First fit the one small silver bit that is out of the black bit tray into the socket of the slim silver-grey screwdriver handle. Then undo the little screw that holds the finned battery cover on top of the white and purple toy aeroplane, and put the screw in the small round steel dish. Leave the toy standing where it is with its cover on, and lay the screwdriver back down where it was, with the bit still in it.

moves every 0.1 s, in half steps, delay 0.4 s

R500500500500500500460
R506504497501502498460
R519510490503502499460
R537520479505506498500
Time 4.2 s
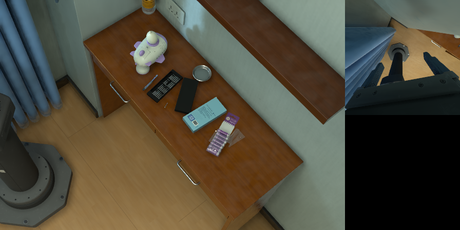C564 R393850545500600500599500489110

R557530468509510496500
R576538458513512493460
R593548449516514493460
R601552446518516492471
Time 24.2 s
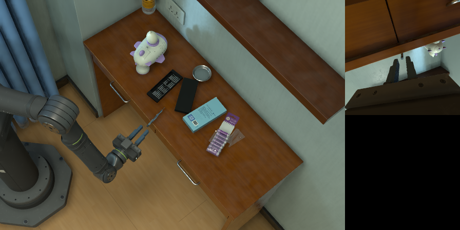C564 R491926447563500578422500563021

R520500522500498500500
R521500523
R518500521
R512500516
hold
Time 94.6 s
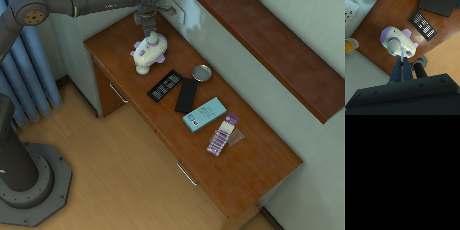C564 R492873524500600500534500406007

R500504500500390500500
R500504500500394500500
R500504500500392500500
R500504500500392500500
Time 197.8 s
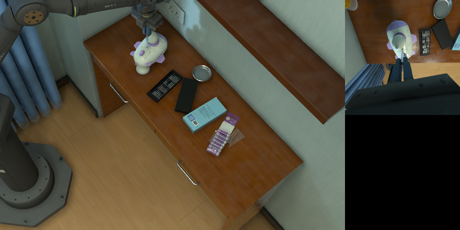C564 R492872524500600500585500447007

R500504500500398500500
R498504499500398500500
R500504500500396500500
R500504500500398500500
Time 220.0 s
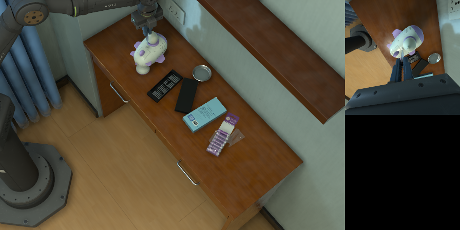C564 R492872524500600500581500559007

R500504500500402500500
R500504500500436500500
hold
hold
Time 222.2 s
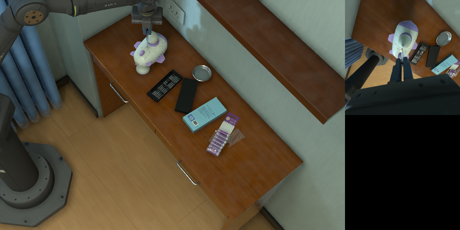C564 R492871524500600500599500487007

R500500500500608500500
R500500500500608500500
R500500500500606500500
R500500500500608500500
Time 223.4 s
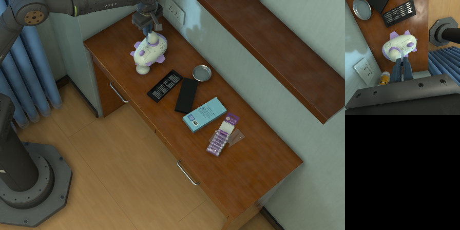C564 R492871524499600500419500441007

hold
hold
R500500500500468500500
R500500500500438500500
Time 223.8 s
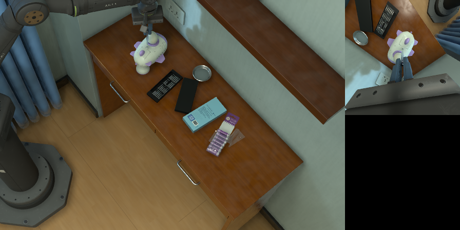C564 R492871524500600500401500485007

R500500500500452500500
hold
hold
hold
hold
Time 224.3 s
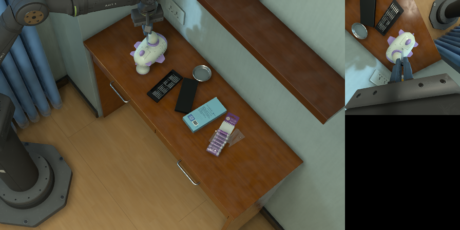C564 R492871524500600500407500464007

hold
R498500499
hold
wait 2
R500502500
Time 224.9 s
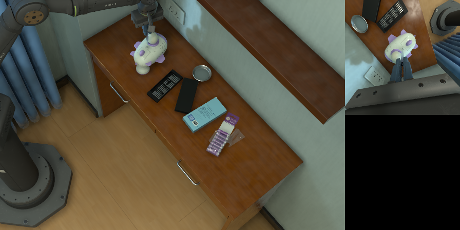C564 R492871524500600500410500457007

R500506500
R500506500
R500506500500498500500
R500504500500490500500
R500504500500478500500
R500504500502446501500
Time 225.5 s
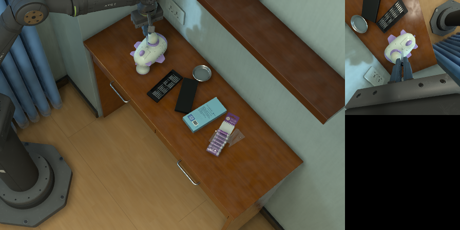C564 R492872524500600500410500457007

R500504500502412501500
R500504500500394500500
R499504502500392500500
R500504500500390500500
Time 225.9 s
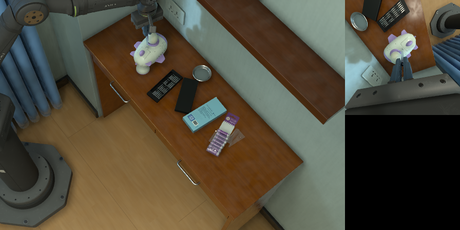C564 R492872524500600500413500450007

R500504500500390500500
R500504500500390500500
R500504500500392500500
R500504500500392500500
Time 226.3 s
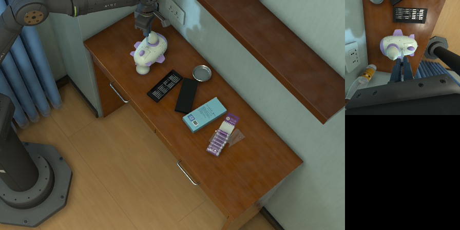C564 R492872524500600500467500405007

R500504500500390500500
R500504500500390500500
R500504500500390500500
R498504499500390500500
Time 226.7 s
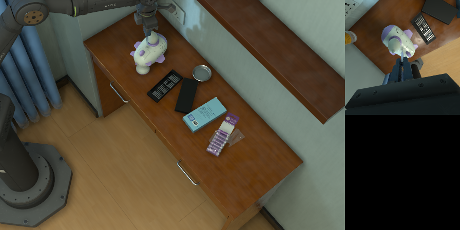C564 R492872524500600500545500411007

R498504499500392500500
R500504500500392500500
R500504500500394500500
R500504500500394500500
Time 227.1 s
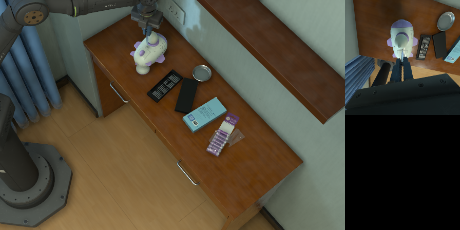C564 R492872524500600500596500472007

R500504500500392500500
R500504500500390500500
R500504500500392500500
R500504500500394500500
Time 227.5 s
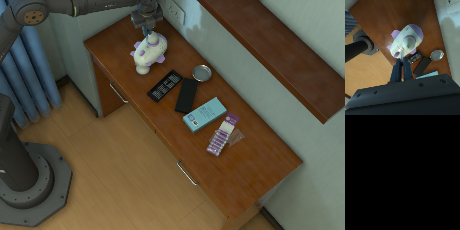C564 R492872524500600500587500549007

R500504500500400500500
R500504500500436500500
R500504500500474500500
hold
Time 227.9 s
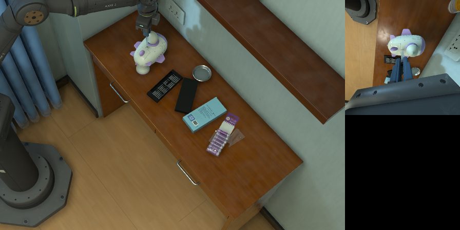C564 R492872524500600500525500597007

hold
R500502500
R500498500
R500494500502502501500
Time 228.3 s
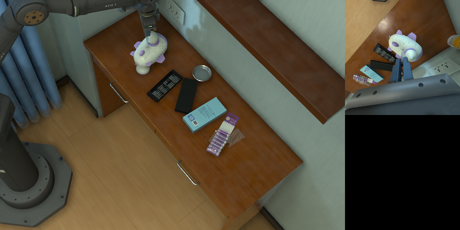C564 R492872524500600500477500597007

R501488498502506501500
R505482496504512505500
R507478492507520508500
R510478483510530515500
R510480474514538519500
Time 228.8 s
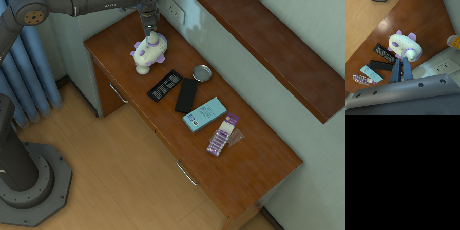C564 R492871524499600501478499597007

R513488459516548525500
R514496446516558529500
R515508435517568539500
R513510432517574544500
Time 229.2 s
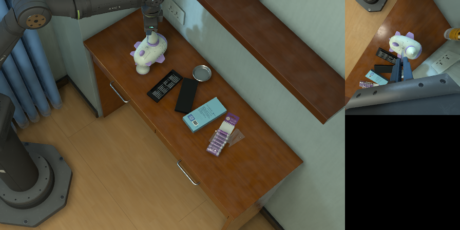C564 R494867521492599507496492600007

R513514432514576549500
R509514430513576551500
R507520430510576556500
R502518430509576558500
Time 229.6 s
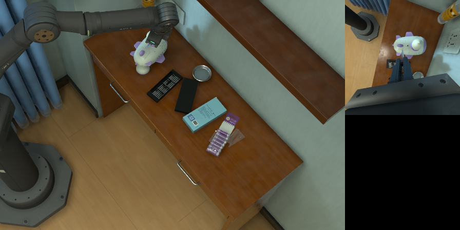C564 R497867510476593527543486589007

R500524434507574561500
R497526432508574564500
R492534441509570567500
R488542443508570568500
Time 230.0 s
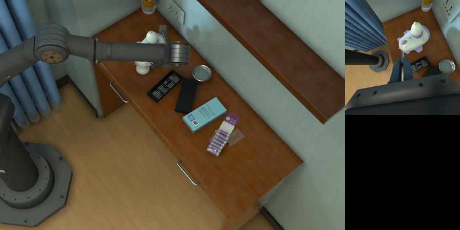C564 R499870495464578551586506550007

R487554454508568573500
R485558464509566574500
R482564474512564578500
R480562482513560576500
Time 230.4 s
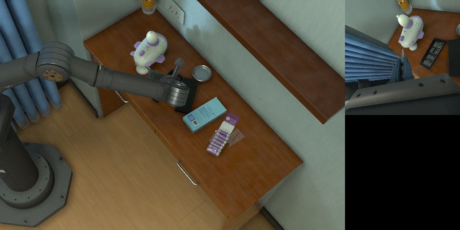C564 R498877481466557575587549502007

R476562489514558578500
R473560492517558580500
R472558496520556580500
R471558498523554579500
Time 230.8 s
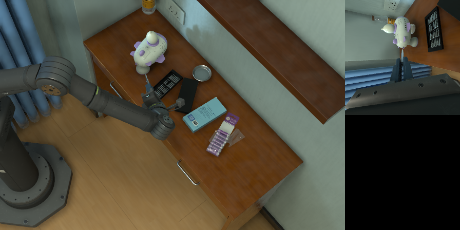C564 R494889474481535592541588475007

R470554504526552576500
R471552507528554577500
R477546517532552575500
R481544526536552575500
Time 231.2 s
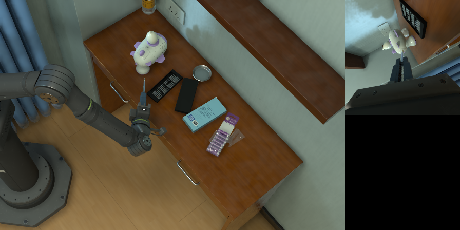C564 R489902472507518598473595484007

R489536533536548568500
R496528537533544560500
R503518540532538550500
R507512541528532541500
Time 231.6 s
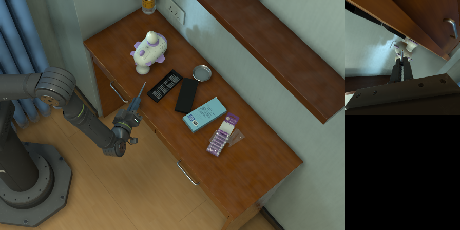C564 R483913475538509592426563524007

R511508538522526530500
R511504534517520523500
R513504526511512513500
R513504521506506506500
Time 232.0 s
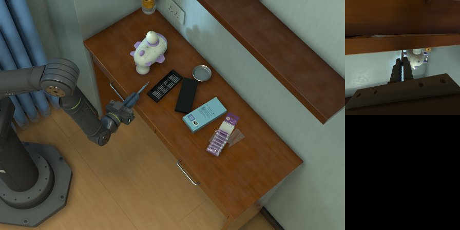C564 R482918483561509579421520558007

R512504516503504504500
R509502512
hold
R504502505
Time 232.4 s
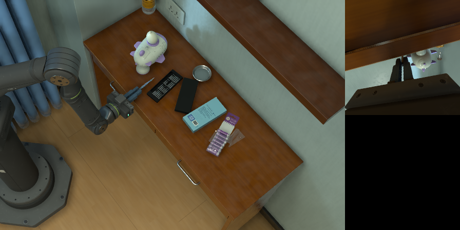C564 R485920489569511572428501569007

R508506507
R510510510
R511512513
R513512514
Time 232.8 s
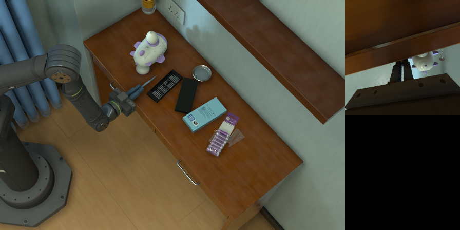C564 R487920491570511571429500570007

R510510510
R506508506
hold
hold
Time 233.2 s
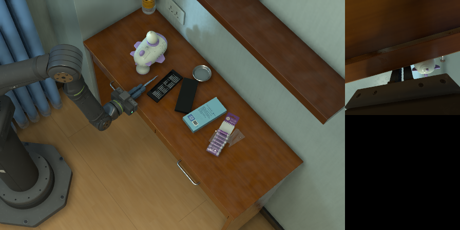C564 R489922494569511571429500570007

hold
R500500500500500500514
R500500500500500500508
hold
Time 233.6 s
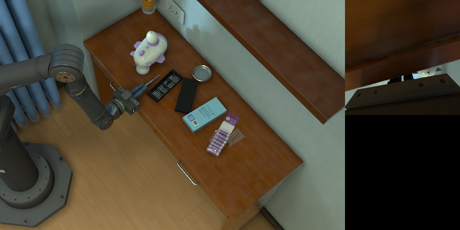C564 R490924495570511571429500570007

hold
hold
hold
hold
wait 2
